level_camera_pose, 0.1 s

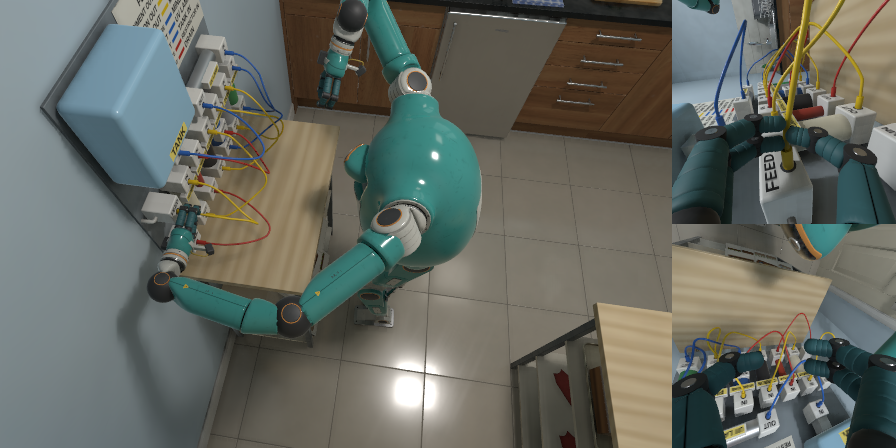R -41 858 853, -34 87 -35, 15 -32 -94, 39, tips 0 -29 130, 12 27 131, -12 28 131. L -371 960 569, 8 21 98, -18 97 -19, 0, tips 0 10 130, 12 -6 131, -12 -6 131. Base. Camera 2109, 0 88 48, 100 0 0
R490714463466587465515468406039t500500500i500500500m500500500 L407740392508521598482597481000t500500500i500500500m500500500 B500500500

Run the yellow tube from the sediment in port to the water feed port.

R490714463466587465515468406040m500499500 L408740392508521597482597481000t500494497i500505497m500506497
